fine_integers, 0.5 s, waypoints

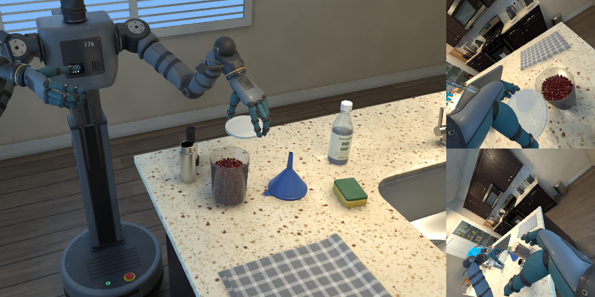R 393 -48 322, 6 99 -9, 98 -8 -17, 96, tips 15 -12 123, 21 106 124, 4 106 125, -13 107 122, -28 104 102. L 552 368 183, 2 1 -100, -94 -33 -2, 96, tips 15 18 121, 21 -108 123, 4 -109 123, -12 -103 122, -27 -99 105. Camera 1611 -147 859, -78 33 -54, 38 92 1
39305,-4805,32244,-14004,-11010,-10890,9600,1493,-1193,12310,2112,10563,12425,394,10616,12531,-1256,10666,12164,-2816,10434,10224,55190,36825,18329,-25492,18112,-163,9600,1521,1813,12077,2093,-10768,12345,355,-10946,12344,-1225,-10277,12152,-2742,-9934,10493

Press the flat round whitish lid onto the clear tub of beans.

39373,-4895,32220,-13996,-11011,-10899,9600,1493,-1193,12310,2112,10562,12425,394,10616,12531,-1256,10666,12164,-2816,10434,10224,61322,30202,17641,-25673,18227,-712,9600,1536,937,12364,2033,-10197,12549,349,-10930,12346,-1254,-10192,12163,-2793,-10151,10330
